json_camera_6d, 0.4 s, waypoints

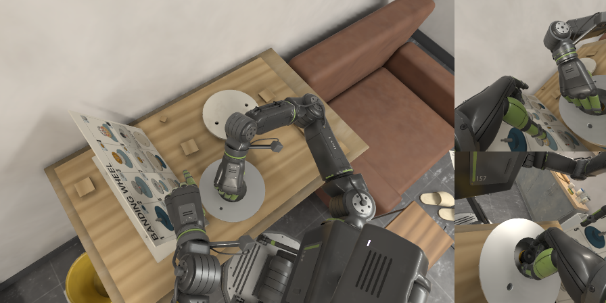R 15 114 822, -8 40 91, -18 90 -41, 16, tips 15 25 124, 15 68 125, 7 43 73, -10 40 65, -21 39 59. L -92 109 675, -17 -2 98, 20 98 5, 71, tips 15 12 123, 15 -104 124, 6 -43 74, -10 -40 67, -21 -39 60. Base. Camera 904, 8 -40 -91
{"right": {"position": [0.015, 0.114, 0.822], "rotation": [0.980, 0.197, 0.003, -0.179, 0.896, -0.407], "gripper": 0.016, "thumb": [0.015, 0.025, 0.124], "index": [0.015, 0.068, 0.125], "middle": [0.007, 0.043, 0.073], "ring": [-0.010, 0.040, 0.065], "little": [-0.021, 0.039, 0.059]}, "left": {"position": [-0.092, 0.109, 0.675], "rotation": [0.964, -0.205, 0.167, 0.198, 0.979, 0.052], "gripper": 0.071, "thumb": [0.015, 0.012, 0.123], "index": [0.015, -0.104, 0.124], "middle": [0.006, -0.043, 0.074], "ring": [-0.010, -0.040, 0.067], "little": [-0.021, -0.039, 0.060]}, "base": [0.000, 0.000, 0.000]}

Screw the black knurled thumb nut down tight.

{"right": {"position": [0.016, 0.113, 0.821], "rotation": [0.509, 0.803, -0.310, -0.857, 0.438, -0.274], "gripper": 0.001, "thumb": [0.017, 0.037, 0.121], "index": [0.017, 0.054, 0.122], "middle": [0.007, 0.043, 0.068], "ring": [-0.010, 0.040, 0.061], "little": [-0.020, 0.039, 0.055]}, "left": {"position": [-0.091, 0.109, 0.675], "rotation": [0.964, -0.204, 0.168, 0.198, 0.979, 0.051], "gripper": 0.071, "thumb": [0.016, 0.012, 0.123], "index": [0.015, -0.106, 0.124], "middle": [0.006, -0.043, 0.074], "ring": [-0.010, -0.040, 0.067], "little": [-0.021, -0.039, 0.060]}, "base": [0.000, 0.000, 0.000]}
